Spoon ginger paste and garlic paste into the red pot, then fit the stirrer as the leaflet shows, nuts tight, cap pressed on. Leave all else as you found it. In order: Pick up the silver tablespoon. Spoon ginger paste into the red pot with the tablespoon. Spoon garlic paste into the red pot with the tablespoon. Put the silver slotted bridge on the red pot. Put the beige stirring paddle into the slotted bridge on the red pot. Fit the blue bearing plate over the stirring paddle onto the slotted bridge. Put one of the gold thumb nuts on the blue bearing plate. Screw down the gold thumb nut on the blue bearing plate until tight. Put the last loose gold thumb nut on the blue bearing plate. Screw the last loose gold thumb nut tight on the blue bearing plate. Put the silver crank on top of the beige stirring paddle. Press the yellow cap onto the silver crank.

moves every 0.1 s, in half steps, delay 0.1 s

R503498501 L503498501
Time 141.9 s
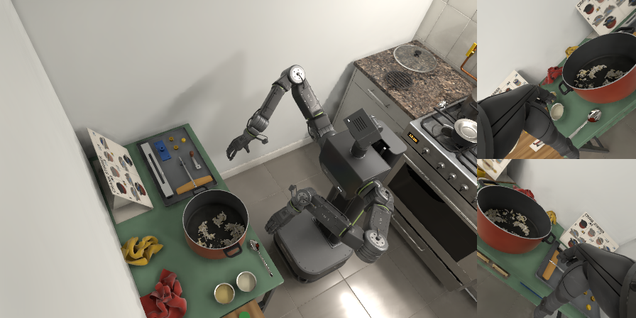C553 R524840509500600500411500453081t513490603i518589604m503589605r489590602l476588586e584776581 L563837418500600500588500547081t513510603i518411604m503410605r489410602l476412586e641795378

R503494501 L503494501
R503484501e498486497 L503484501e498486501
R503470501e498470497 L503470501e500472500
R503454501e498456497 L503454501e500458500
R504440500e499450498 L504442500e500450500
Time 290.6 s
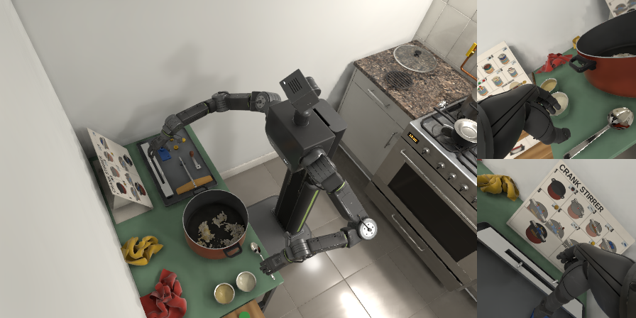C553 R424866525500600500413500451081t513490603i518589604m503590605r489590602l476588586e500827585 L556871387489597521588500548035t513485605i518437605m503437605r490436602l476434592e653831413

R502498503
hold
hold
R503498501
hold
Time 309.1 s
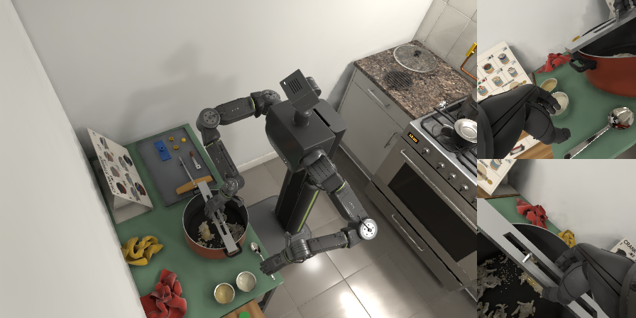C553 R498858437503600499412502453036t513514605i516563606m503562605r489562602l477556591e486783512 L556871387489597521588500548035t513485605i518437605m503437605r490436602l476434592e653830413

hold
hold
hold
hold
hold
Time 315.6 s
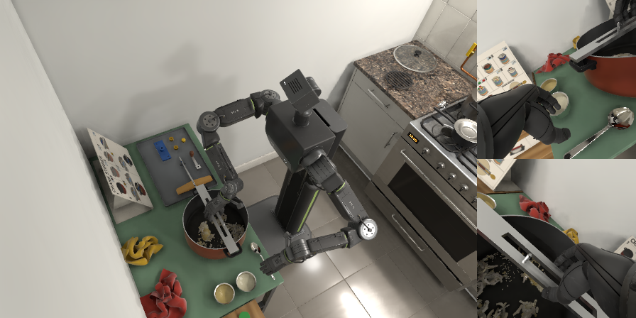C553 R498865437503600499413502451036t513514605i518562606m504562605r489563602l477556591e486788511 L556871387489597521588500548035t513485605i518437605m503437605r490436602l476434592e653830413

hold
hold
hold
hold
hold
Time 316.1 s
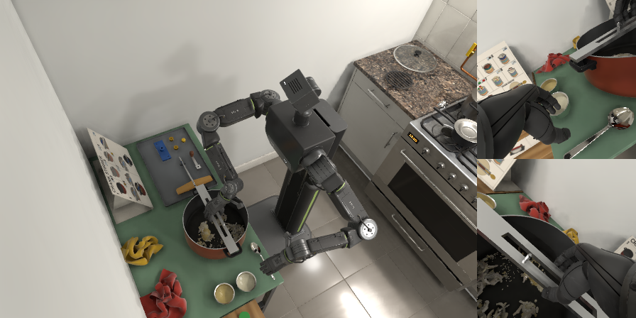C553 R498865437503600499413502451036t513514605i518562606m504562605r489563602l477556591e486788511 L556871387489597521588500548035t513485605i518437605m503437605r490436602l476434592e653830413

hold
hold
hold
hold
hold
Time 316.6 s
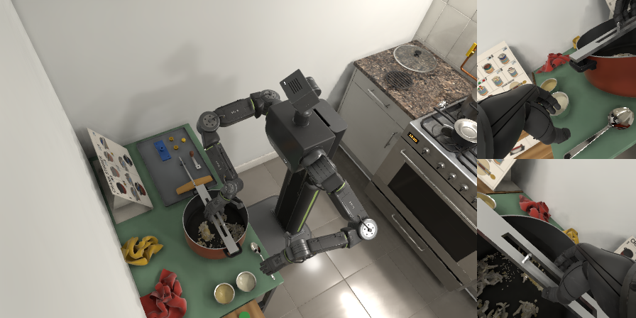C553 R498865437503600499413502451036t513514605i518562606m504562605r489563602l477556591e486788511 L556871387489597521588500548035t513485605i518437605m503437605r490436602l476434592e653830413

hold
hold
hold
hold
hold
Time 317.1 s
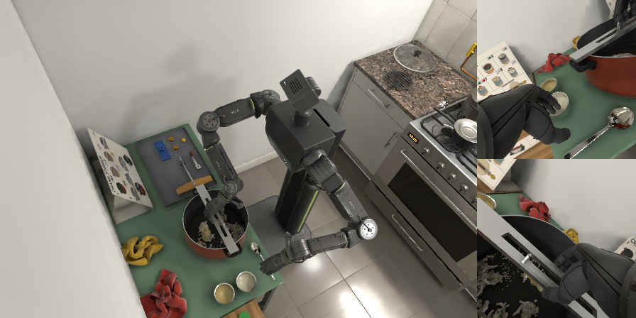C553 R498865437503600499413502451036t513514605i518562606m504562605r489563602l477556591e486788511 L556871387489597521588500548035t513485605i518437605m503437605r490436602l476434592e653830413

hold
hold
hold
hold
hold
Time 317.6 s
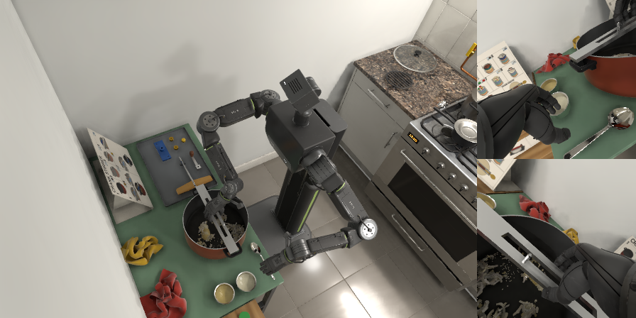C553 R498865437503600499413502451036t513514605i518562606m504562605r489563602l477556591e486788511 L556871387489597521588500548035t513485605i518437605m503437605r490436602l476434592e653830413

hold
hold
Rt502537486r501494499
hold
hold
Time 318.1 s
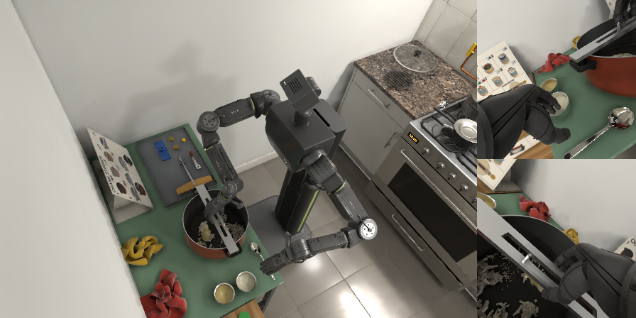C553 R498865437503600499413502451036t513514605i518562606m504562605r490563602l477556591e486788511 L556871387489597521588500548035t513485605i518437605m503437605r490436602l476434592e653830413

hold
hold
hold
hold
hold
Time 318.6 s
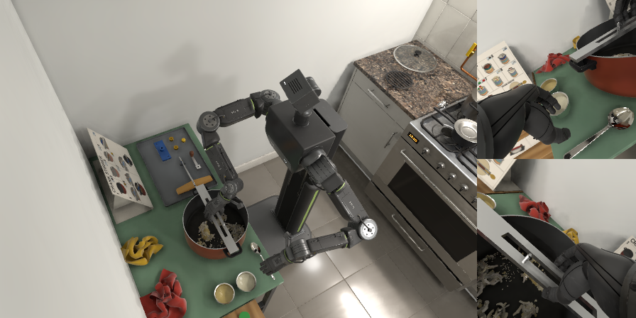C553 R498865437503600499413502451036t513514605i518562606m504562605r490562602l477556591e486788511 L556871387489597521588500548035t513485605i518437605m503437605r490436602l476434592e653830413

hold
hold
hold
hold
hold
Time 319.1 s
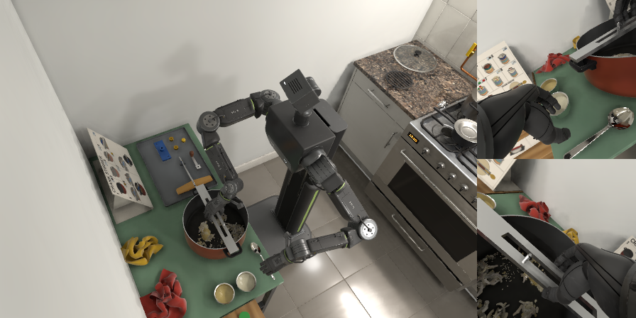C553 R498865437503600499413502451036t513514605i518562606m504562605r490562602l477556591e486788511 L556871387489597521588500548035t513485605i518437605m503437605r490436602l476434592e653830413

hold
hold
R499500503t501524494i499487497m500492498r500497499
Rt500504500i500498500m500499500r500499500
Rt500499500i500501500m500501500r500501500l500501500
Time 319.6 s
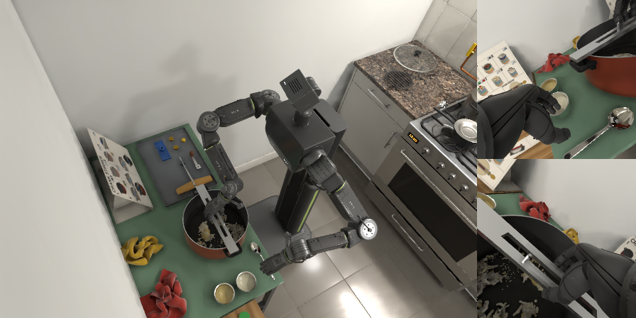C553 R498865437503600499413502451036t513513605i518562606m503562605r490563602l477556591e486788511 L556871387489597521588500548035t513485605i518437605m503437605r490436602l476434592e653830413

Rt500499500i500502500m500502500r500502500l500502500
Rt500499500i500502500m500502500r500503500l500503500
Rt500499500i500502500m500503500r500503500l500504500
Rt500494499i500506500m500507500r500507500l499511501
R501498502t500491499i500511500m500511500r500511500l500517500
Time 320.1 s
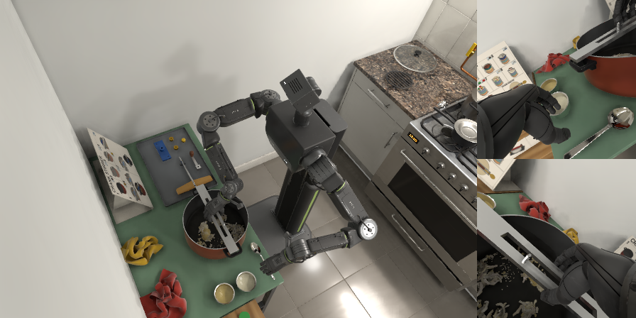C553 R498865437503600499413502451043t513510605i518565606m503566606r490566602l477560591e486788511 L556871387489597521588500548035t513485605i518437605m503437605r490436602l476434592e653830413

Rm500510500r500510500l500515500
Rt500496500m500505499r500505500
hold
Rl500501500
Rt500501500
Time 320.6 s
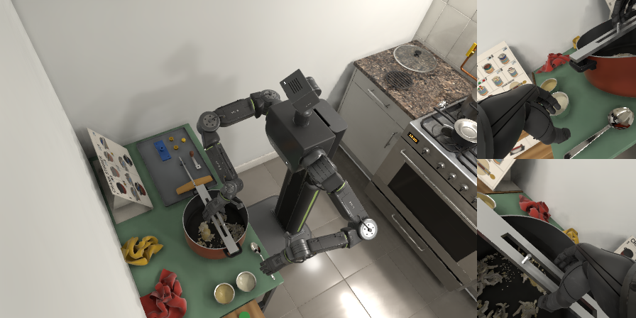C553 R498865437503600499413502451061t513502604i518576606m503576605r490576602l477577591e486788511 L556871387489597521588500548035t513485605i518437605m503437605r490436602l476434592e653830413

hold
R502488503
R502464503
R499442505
R493432516
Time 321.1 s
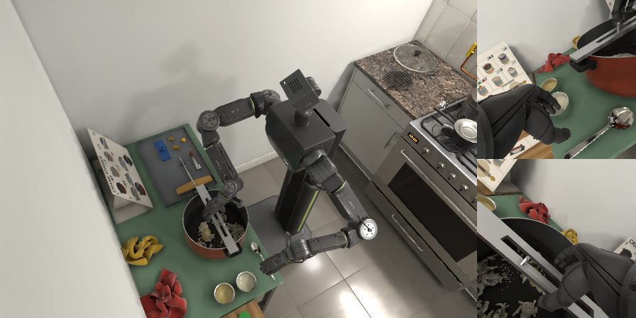C553 R498862437503600499413502451060t513503604i518576606m503576605r490576602l477577591e486787512 L556871387489597521588500548035t513485605i518437605m503437605r490436602l476434592e653830413

R485436534e486454536
R477450560e481444552
R464464585e479438572
R453478607501500502500e475450593
R446488619e474466612
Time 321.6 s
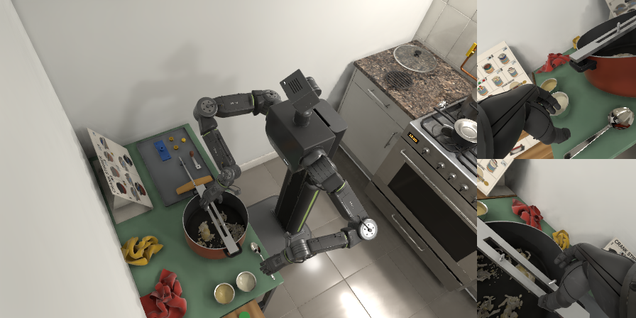C553 R493850447503600499413502451060t513503604i518576606m503576605r490576602l477577591e483777521 L556871387489597522588500548035t513485605i518437605m503437605r490436602l476434592e653830413

R443494625e477480624
R442496628501502502500e482496637
R442498628
R443498630
R444500631501500502500
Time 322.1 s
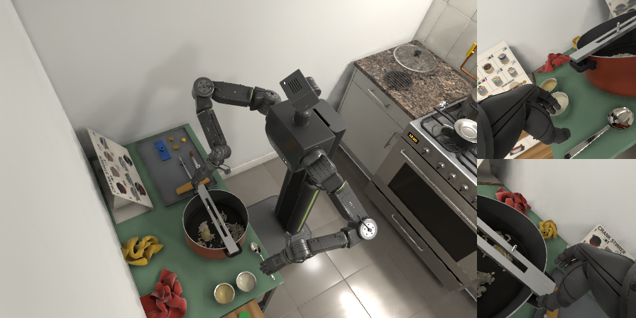C553 R481849473501600499412501452060t513503604i518576606m503576605r490576602l477577591e479773547 L556871387489597522588500548035t513485605i518437605m503437605r490436602l476434592e653831413

R447504632e526526658
R444508627e538542655
R443516622e551556649
R445528621e560556634
R450538621e569552620
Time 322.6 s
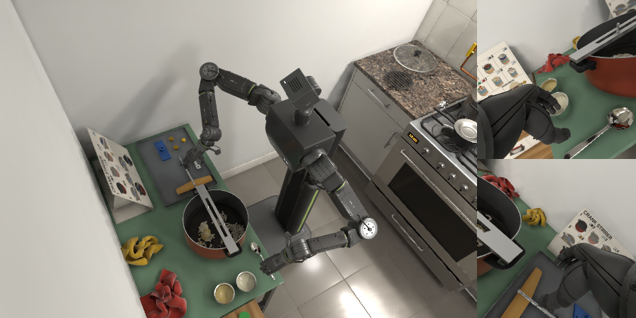C553 R470851500501600499413500451060t513503604i518576606m503576605r490576602l477577591e485779580 L556871387489597521588500548035t513485605i518437605m503437605r490436602l476434592e653830413

R452546622e572546606
R452550622e573538592
R455552623e574528580
R455550623
R453552619
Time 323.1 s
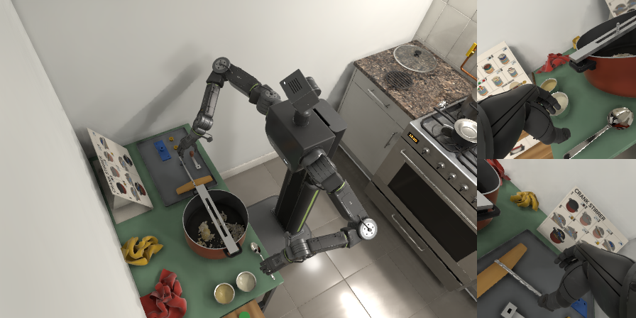C553 R459861526501600499413500451060t513503604i518576606m503576605r490576602l477577591e501788603 L556871387489597521588500548035t513485605i518437605m503437605r490436602l476434592e653831413

R455548606
R467536579
R479522551
R492510526
hold
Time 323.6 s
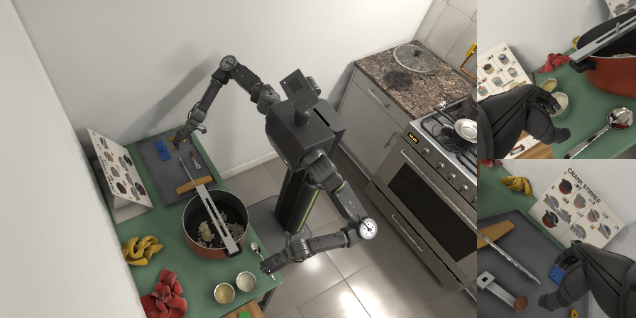C553 R452869544501600499413500451060t513503604i518576606m503576605r490576602l477577591e510791610 L556871387489597521588500548035t513485605i518437605m503437605r490436602l476434592e653831413

R502500503501500502500
R503498501
hold
hold
hold
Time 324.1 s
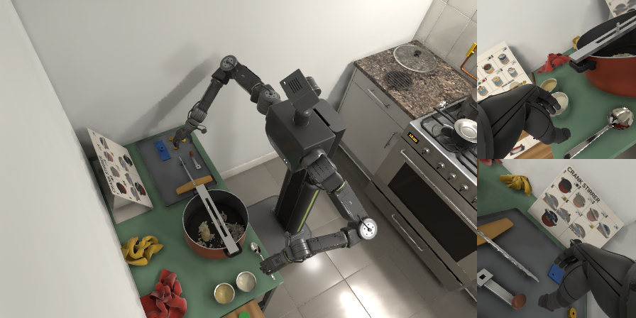C553 R452870544500600500413500451060t513503604i518576606m503576605r490576602l477577591e511791611 L556871387489597521588500548035t513485605i518437605m503437605r490436602l476434592e653831413

hold
hold
Rt499499501i499502500m500495500r500499500
Rt500495501i498506500m500479492r500485497l501494502
Rt500490500i496510499m501467477r501465483l504472499
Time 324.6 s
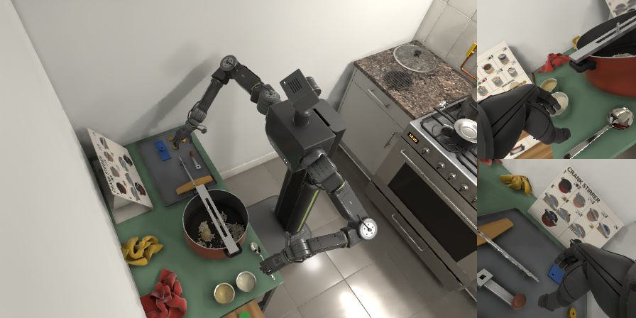C553 R452869544500600500413500451060t513502605i517577606m503573605r490575602l477577591e511791611 L556871387489597521588500548035t513485605i518437605m503437605r490436602l476434592e653831413

Rt500489498i496510498m502469464r502461462l506456481
Rt500492498i497507498m502481470r501475459l504464463
Rm501494484r500493473l502484463
Rm500498494r501499491l500499477
Rt500499500m500499495r500500498l500501493
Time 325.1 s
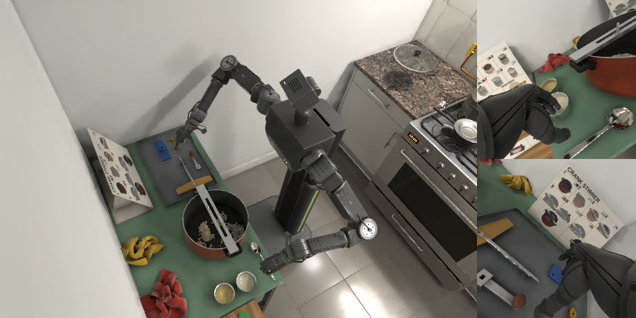C553 R452869544500600500413500451060t513490603i513589604m505537567r491535559l482531556e511791611 L556871387489597521588500548035t513485605i518437605m503437605r490436602l476434592e653831413

Rm500500496r500500498
Rm500500497r500500498l500500498
Rr500500498
hold
Rr500500499l500501499
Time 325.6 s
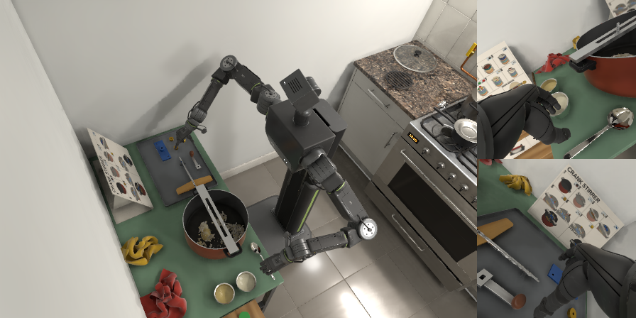C553 R452869544500600500413500451061t513489603i513589604m505537562r491534557l482532551e511791611 L556871387489597521588500548035t513485605i518437605m503437605r490436602l476434592e653831413

hold
hold
hold
hold
hold
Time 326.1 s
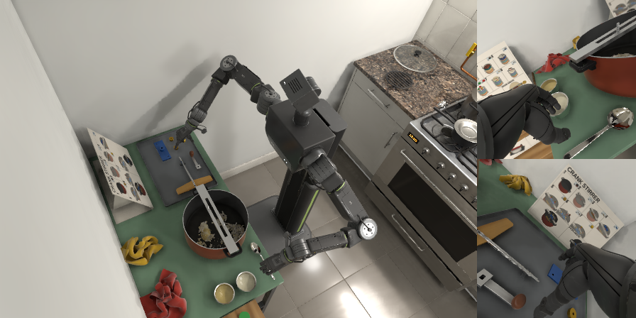C553 R452869544500600500413500451061t513490603i513589604m505537562r491534556l482533550e511791611 L556871387489597521588500548035t513485605i518437605m503437605r490436602l476434592e653831413

hold
hold
hold
hold
hold
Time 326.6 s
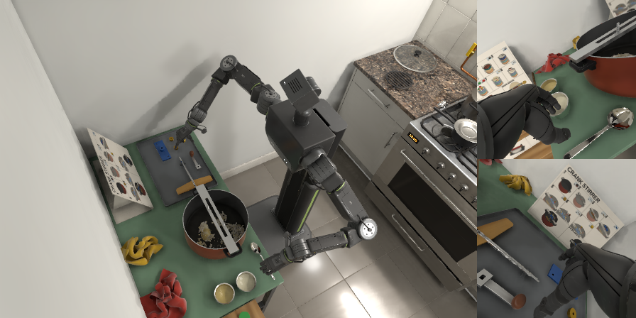C553 R452869544500600500413500451061t513490603i513589604m505537562r491534556l482533550e511791611 L556871387489597521588500548035t513485605i518437605m503437605r490436602l476434592e653831413

hold
hold
hold
hold
hold
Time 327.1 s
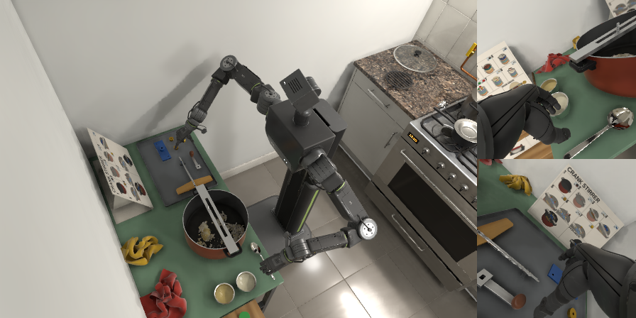C553 R452869544500600500413500451061t513490603i513589604m505537562r491534556l482533550e511791611 L556871387489597521588500548035t513485605i518437605m503437605r490436602l476434592e653831413

hold
hold
hold
hold
R490524494t500503501i500496501
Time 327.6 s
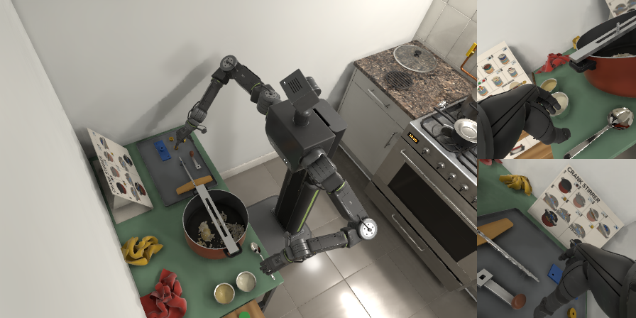C553 R452869544500600500413500451061t513490603i513589604m505537562r491534556l482533550e511791611 L556871387489597521588500548035t513485605i518437605m503437605r490436602l476434592e653831413

R480550489t500509501i500491501
R475570484t500511501i500487501
R476572482t500512500i500486500
R480568486t500511500i500486501
R487564489t500512500i500486500
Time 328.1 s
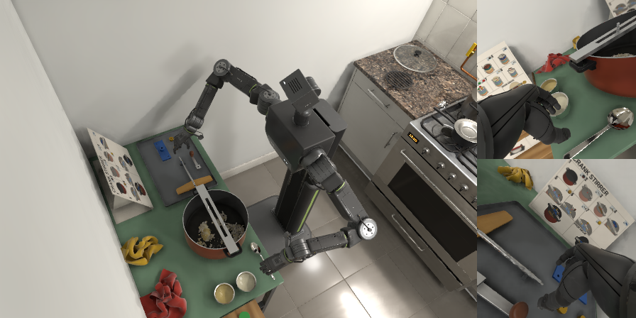C553 R447881542501600500413500451040t513502605i513574605m505537562r491534556l482533550e503792605 L556871387489597521588500548035t513485605i518437605m503437605r490436602l476434592e653831413

R493558492t500514500i500489500
R500554496t500510499i500492499m500500499r500500499
R501548497501500502500t500499500i500499500m501500500
R503542498t500501500i500499500m500500501
R502528499t500506499i500493499m500500501
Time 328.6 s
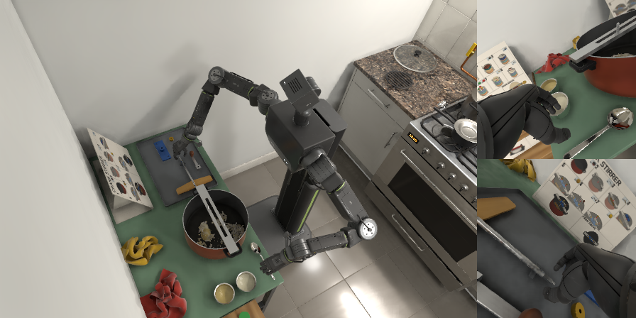C553 R446893541500600500413500451022t513514604i513561605m506537562r491534555l482533550e497797598 L556871387489597521588500548035t513485605i518437605m503437605r490436602l476434592e653831413

Rt501520496i502481495m500500498r500500498l501500498
Rt500501500i500501500m500500499r500500501l501500500
Rt500496501r500500501
Rm500500501l500500501
hold
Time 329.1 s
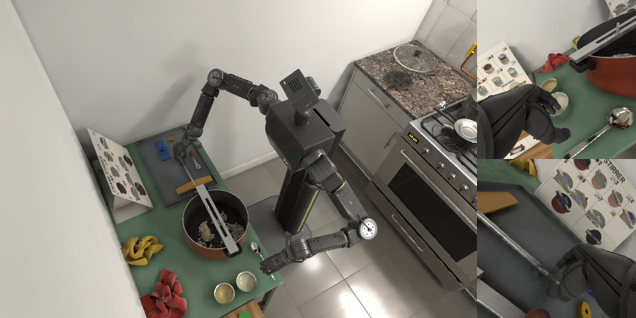C553 R446896540500600500413500451015t513520604i513558605m505536562r492534555l482533550e496799596 L556871387489597521588500548035t513485605i518437605m503437605r490436602l476434592e653831413

hold
hold
R502500499
hold
hold
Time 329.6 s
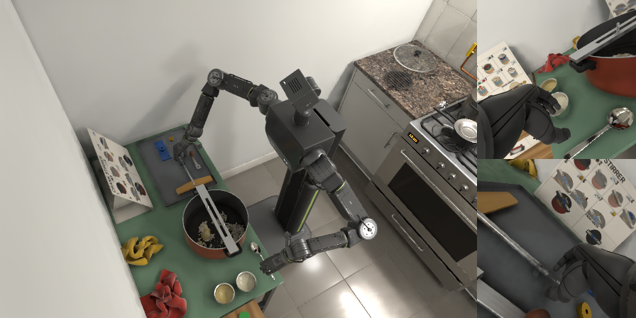C553 R446896540500600500413500451018t513518604i513560605m506536562r492534556l482533550e496799596 L556871387489597521588500548035t513485605i518437605m503437605r490436602l476434592e653831413

R502498499
hold
hold
hold
hold
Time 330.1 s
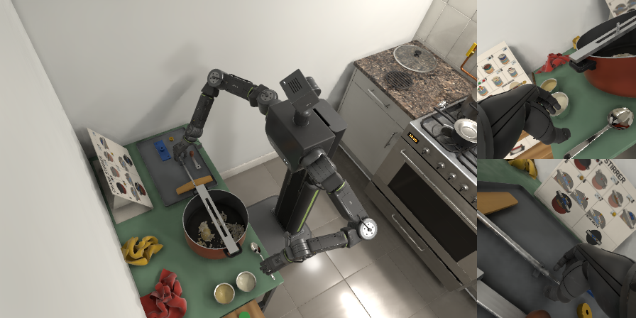C553 R446896540500600500413500451018t513518604i513560605m506536562r492534556l482533550e496800596 L556871387489597521588500548035t513485605i518437605m503437605r490436602l476434592e653831413

hold
hold
hold
hold
hold
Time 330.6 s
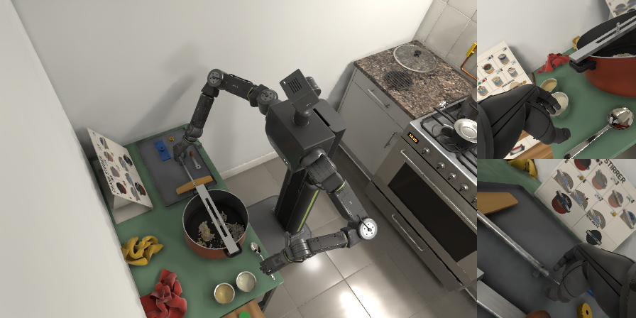C553 R446896540500600500413500451018t513518604i513560605m506536562r492534556l482533550e496800596 L556871387489597521588500548035t513485605i518437605m503437605r490436602l476434592e653831413

hold
hold
Rt500502500i500499500
Rt500505500i500496500
Rt500505500
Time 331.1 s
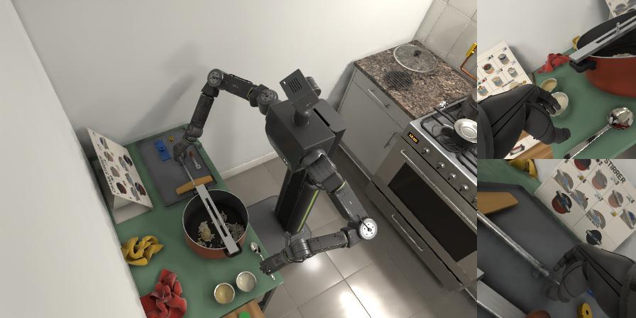C553 R446896540500600500413500451017t513518604i513560605m506536562r492534556l482533550e496800596 L556871387489597521588500548035t513485605i518437605m503437605r490436602l476434592e653831413

Rt500505500
Rt500504500i500497500
Rt500504500i500497500
Rt500504500i500497500
Rt500504500i500496500
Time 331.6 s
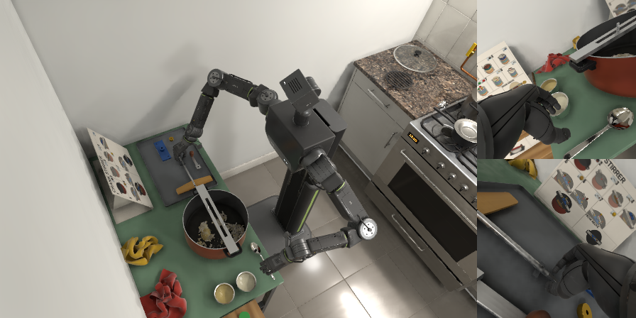C553 R446896540500600500413500451008t513525604i513555605m506536562r492534556l482533550e496800596 L556871387489597521588500548035t513485605i518437605m503437605r490436602l476434592e653831413

Rt500504500
Rt500504500i500496500
Rt499504500i500496500
Rt499504500i500496500
Rt500504500i501496500
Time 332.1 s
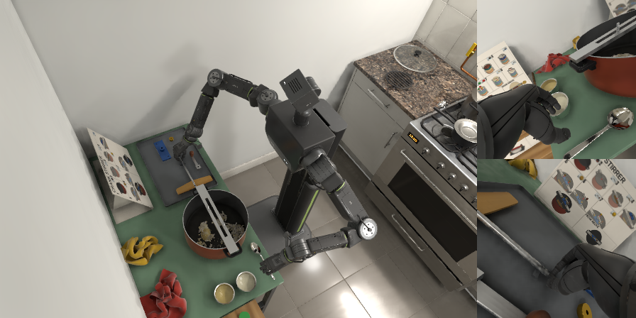C553 R446896540500600500413500451000t513531605i513550605m506536562r492534556l482533550e496800596 L556871387489597521588500548035t513485605i518437605m503437605r490436602l476434592e653831413

Rt500499500
Rt501504498i501496498r500500499
Rt501509497i501492497m500500498r500500498l500500498
Rt501514495i501490496m500500497
Rt501512496r500500498l501500498
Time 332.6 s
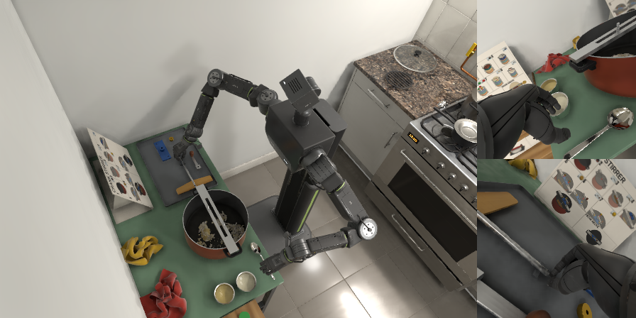C553 R446896540500600500413500451000t513532604i514548605m506537561r492534554l482533549e496800596 L556871387489597521588500548035t513485605i518437605m503437605r490436602l476434592e653831413

Rm500500497r500500498l501501498
Ri502489496m500500497r500500498
Rr500500498l500500498
Rm500500497r500500498l500500498
hold
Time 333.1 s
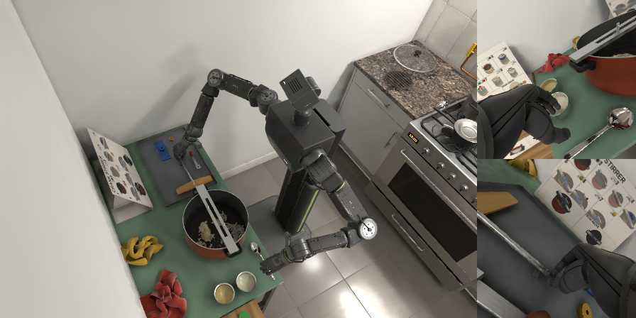C553 R446896540500600500413500451000t513533604i514548605m506537557r492534551l482534546e496800596 L556871387489597521588500548035t513485605i518437605m503437605r490436602l476434592e653831413

Rm500500498r500500498l500500498
Rm500500498r500500498
hold
R503498501
R503494501m500501499r500501499l500501499
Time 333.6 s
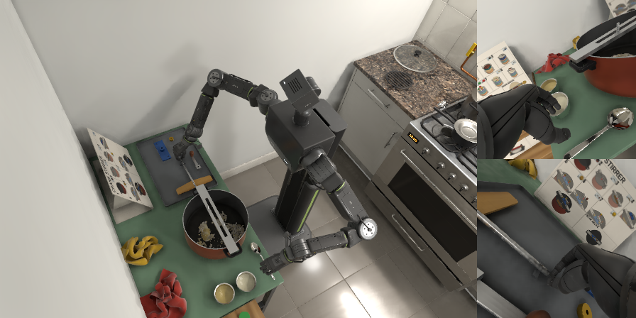C553 R446896540500600500413500451000t513533604i514548605m506537554r492534549l482534544e496800596 L556871387489597521588500548035t513485605i518437605m503437605r490436602l476434592e653831413

R503484498
R502468496
R503450494
R507428492r500501499
R511416487
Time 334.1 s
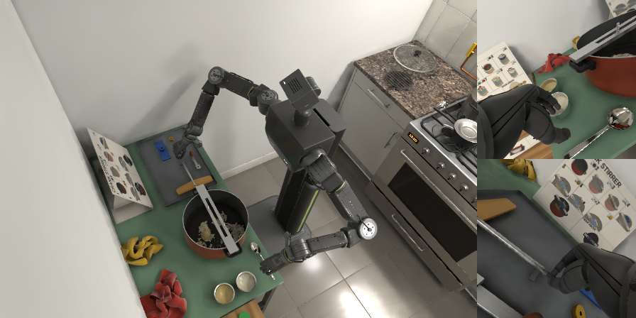C553 R446890539500600500413500451000t513533604i514548605m506538553r492535548l482535543e497797598 L556871387489597521588500548035t513485605i518437605m503437605r490436602l476434592e653831413

R516410479
R521412472
R524414465
R528416461
R530418453e501480502
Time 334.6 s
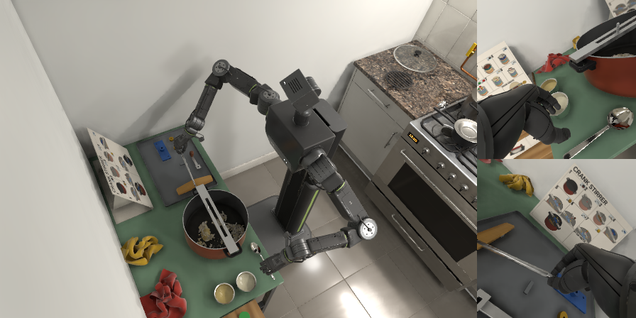C553 R450872534500600500413500452000t513533604i514548605m506538553r492536547l482535543e501792603 L556871387489597521588500548035t513485605i518437605m503437605r490436602l476434592e653831413

R531422450e493480495
R533428444
R537438440
R542444432
R546452427
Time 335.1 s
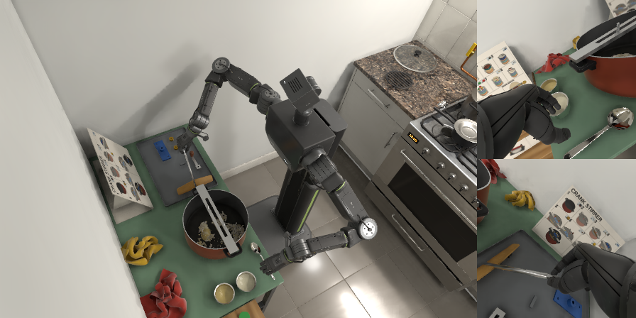C553 R456857522500600500413500452000t513533604i514548605m506538553r492536547l482535543e500788602 L556871387489597521588500548035t513485605i518437605m503437605r490436602l476434592e653830413

R548458426
R548466426e458482443
R549476424e454482436
R547484425e454484427
R542490432
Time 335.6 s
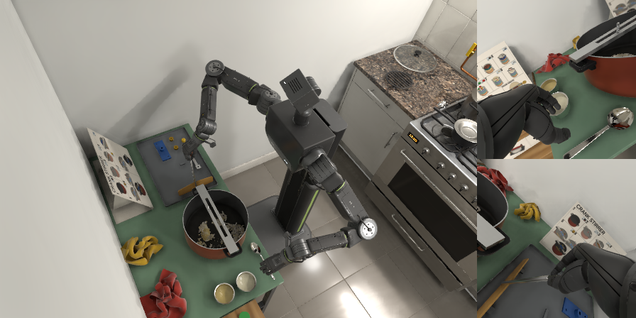C553 R465849506500600500413500452000t512533604i514547605m506538553r492536547l482535543e492785592 L556871387489597521588500548035t513485605i518437605m503437605r490436602l476434592e653830413

R533492444
R521496465
R512492481
R506482494
R503464498
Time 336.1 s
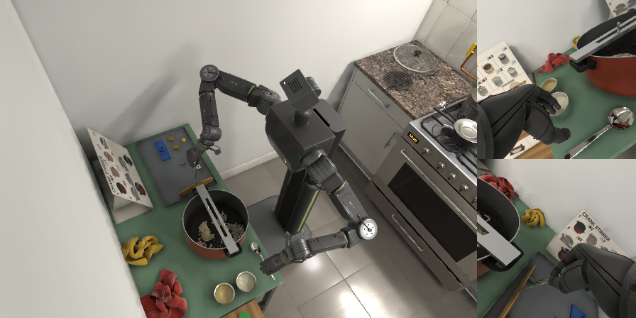C553 R470848497500600500413500452000t512534604i514546605m506538553r492536547l482535543e485784582 L556871387489597521588500548035t513485605i518437605m503437605r490436602l476434592e653831413

R504438495
R507412492
R508388486e503448494
R511374480500496500500e507426489
R514370476500484500500e511422491
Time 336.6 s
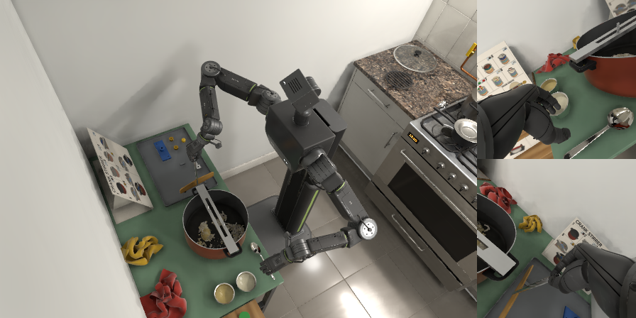C553 R471832495500600500413500451000t512534604i514546605m506538553r492536547l482535543e486778582 L556871387489597521588500548035t513485605i518437605m503437605r490436602l476434592e653830413

R518372471500472500500e514432492
R520380463500464500500e509444488
R525398456500462500500e503454477
R526422446500460500500e496464465
R529448437500462500500e493474456
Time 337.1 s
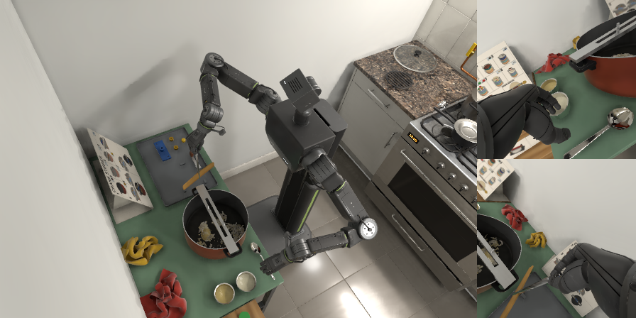C553 R475807487500600500425500434000t512534604i514546605m506538553r492536547l482535543e488764579 L556871387489597521588500548035t513485605i518437605m503437605r490436602l476434592e653830413

R532472431499462498500t503510497i501491497l500501500e488482447
R535488425497462499500e484488440
R540498422497462499500e480498433
R544502420498460501500e480504429
R547504420498460501500
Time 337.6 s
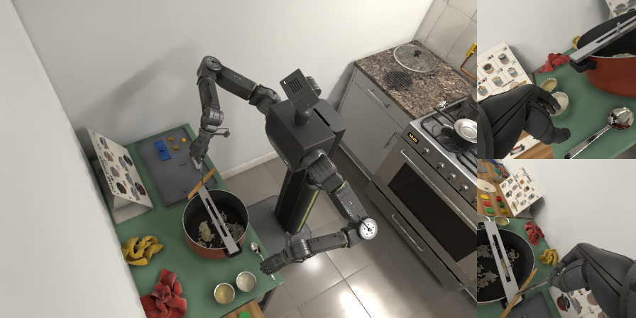C553 R482803471500600500446500416000t514535604i514547605m506538553r492536547l481535543e485760568 L556871387489597521588500548035t513485605i518437605m503437605r490436602l476434592e653830413

R547502420498462501500
R546504423498462501500
R543502427499462498500
R541500430499462498500t500509496i502490496
R536498433497462499500
